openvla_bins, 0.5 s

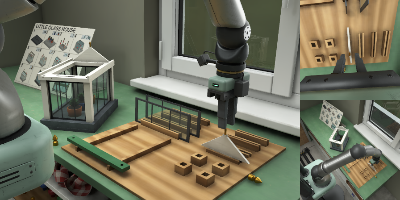R 192 54 844, 1 95 32, 72 -23 66, 25. Camera 1209, 0 -95 -32

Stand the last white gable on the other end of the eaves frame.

128 146 135 128 128 128 59
